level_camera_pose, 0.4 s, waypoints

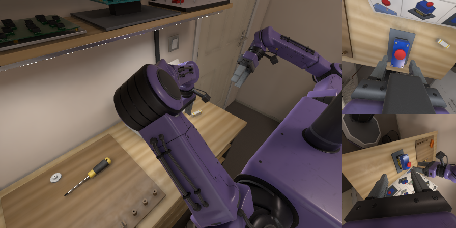R 296 376 617, -49 75 -44, -56 -66 -50, 62. L 59 488 514, 1 100 0, 66 0 75, 60. Base. Camera 1523, 0 68 73, 100 -1 0
R574594404451575456444434450062 L515622379501600500566500575060 B500500500

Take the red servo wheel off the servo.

R573594403451575456444434450062 L515624379500600500566500575060
